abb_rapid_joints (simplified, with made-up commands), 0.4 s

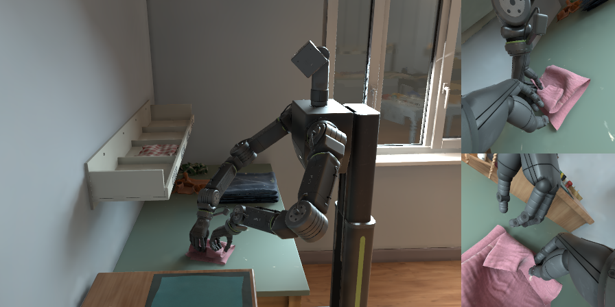R joints 54 10 -89 66 63 -36 -7, 504 89 28, 0 0 -100, 41 91 0, 0, tips 12 29 106, 17 43 106, 2 41 107, -11 39 102, -24 40 92. L joints 31 55 -71 114 24 -40 36, 428 143 63, 6 -4 -100, -81 59 -7, 16, tips 13 -25 104, 18 -53 105, 3 -54 105, -10 -54 102, -23 -56 92. Torso joints 787. Base. Camera 425 1480 867, -3 -95 -31, -100 3 -2
T_ROB_R: MoveAbsJ [54.4,9.6,-88.7,66.4,62.8,-35.5,-6.8], v10, fine, tool0;
T_ROB_R: g_MoveTo 0.0;
T_ROB_R: Set_thumb [11.7,29.4,105.6];
T_ROB_R: Set_index [17.4,42.7,105.6];
T_ROB_R: Set_middle [2.2,41.0,106.9];
T_ROB_R: Set_ring [-10.5,39.1,102.2];
T_ROB_R: Set_little [-23.5,40.1,91.8];
T_ROB_L: MoveAbsJ [31.4,54.5,-70.6,114.2,24.4,-39.9,36.1], v10, fine, tool0;
T_ROB_L: g_MoveTo 16.0;
T_ROB_L: Set_thumb [12.6,-24.9,104.2];
T_ROB_L: Set_index [17.5,-53.3,104.9];
T_ROB_L: Set_middle [3.2,-53.7,104.8];
T_ROB_L: Set_ring [-10.4,-54.4,102.4];
T_ROB_L: Set_little [-23.2,-55.7,91.6];
Set_torso [787.2];
Set_base [0.0,0.0,0.0];

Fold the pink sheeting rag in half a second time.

T_ROB_R: MoveAbsJ [56.8,14.5,-89.4,74.6,62.4,-37.8,-3.5], v100, fine, tool0;
T_ROB_R: Set_thumb [13.8,44.1,101.2];
T_ROB_R: Set_index [17.0,36.8,103.7];
T_ROB_R: Set_middle [3.3,35.4,104.1];
T_ROB_R: Set_ring [-10.2,38.7,102.5];
T_ROB_R: Set_little [-23.4,40.3,91.8];
T_ROB_L: g_MoveTo 16.6;
T_ROB_L: Set_thumb [12.5,-24.8,104.2];
T_ROB_L: Set_ring [-10.4,-54.3,102.5];
T_ROB_L: Set_little [-23.2,-55.9,91.6];
Set_base [0.1,0.0,0.0];
